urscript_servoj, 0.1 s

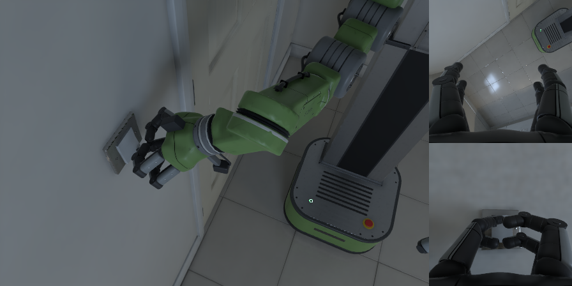R joints 13 31 48 42 95 115 105, 643 -513 1181, 13 -77 -62, 99 16 0, 0, tips 0 0 147, 18 11 109, -18 11 108, -18 -11 108. L joints -17 69 46 11 121 164 96, 631 -38 1306, 4 -27 -96, -82 55 -19, 126, tips 18 74 147, 18 -74 147, -18 -74 147, -18 74 147. Torso joints 767. Camera 883 -266 1716, -48 -22 -85, -41 91 0
servoj([0.2235, 0.5468, 0.8347, 0.7306, 1.6658, 2.0005, 1.8312]) # right
rq_move(255) # right
set_thumb([0.000, 0.000, 0.147]) # right
set_index([0.018, 0.011, 0.109]) # right
set_middle([-0.018, 0.011, 0.108]) # right
set_ring([-0.018, -0.011, 0.108]) # right
servoj([-0.3032, 1.2062, 0.8103, 0.1901, 2.1172, 2.8666, 1.6837]) # left
rq_move(0) # left
set_thumb([0.018, 0.074, 0.147]) # left
set_index([0.018, -0.074, 0.147]) # left
set_middle([-0.018, -0.074, 0.147]) # left
set_ring([-0.018, 0.074, 0.147]) # left
set_torso([0.767])

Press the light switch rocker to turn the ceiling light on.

servoj([0.2424, 0.5577, 0.8192, 0.7322, 1.6900, 1.9758, 1.8349]) # right
